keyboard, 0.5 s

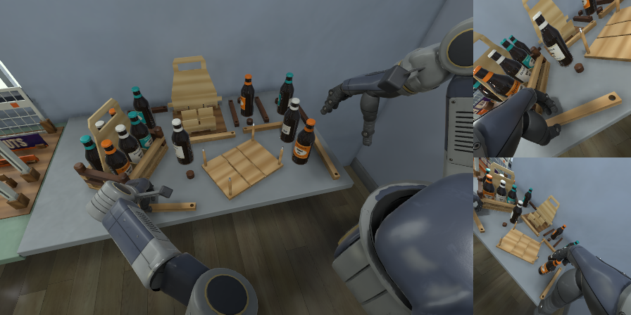R 234 324 385, 0 100 0, -47 0 88, 96, tips 15 -12 123, 21 106 124, 4 106 125, -13 107 122, -28 104 102. L -265 617 358, 0 100 1, 22 1 -98, 24, tips 15 -31 124, 24 -68 125, 6 -71 125, -10 -40 63, -21 -39 57. Base. Head -28 48. Camera 664, 0 75 66, 100 0 0

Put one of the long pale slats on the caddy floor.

L> d8 f2 w9 k1 z26 thumb 0 2 1 index -1 -5 1 middle 0 -1 0 ring 0 -1 1
